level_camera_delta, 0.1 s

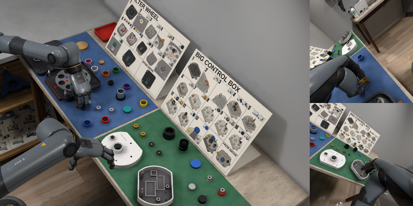R -115 1107 811, 0 100 0, 94 0 35, 96, tips 17 -13 122, 29 106 123, 6 107 125, -18 107 121. L -210 1296 1251, 0 100 -1, -59 0 81, 9, tips 16 -34 123, 24 -58 125, 6 -59 124, -13 -40 60. Base. Camera 2180, 6 71 70, 100 -8 0

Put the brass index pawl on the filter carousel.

R500500500 L500498500500500500491t502491498i499507498m500505498r500499498 B500500500
